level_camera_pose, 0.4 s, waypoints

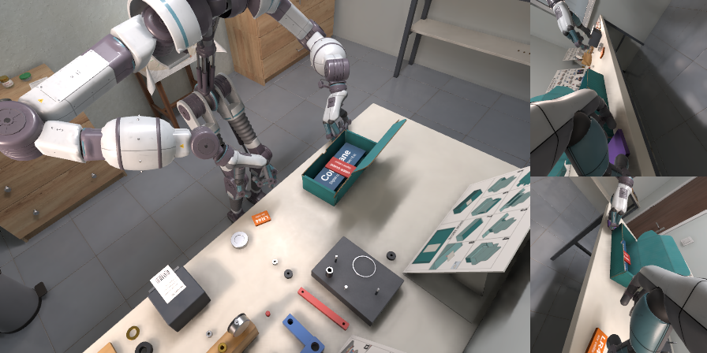R -102 815 613, 16 91 -39, 93 0 38, 37, tips 23 19 142, 23 98 144, 9 54 93. L 220 895 925, 44 85 -29, 56 0 83, 32, tips 24 -22 136, 24 -94 138, 9 -55 93. Base. Camera 907, -8 77 63, 99 10 0
R475704403516591461593500538037t500500500i500500500m500500500 L555724481544585471556500583032t500500500i500500500m500500500 B500500500

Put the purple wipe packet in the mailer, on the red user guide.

L555724481544585470556500583027t501496498i501504497
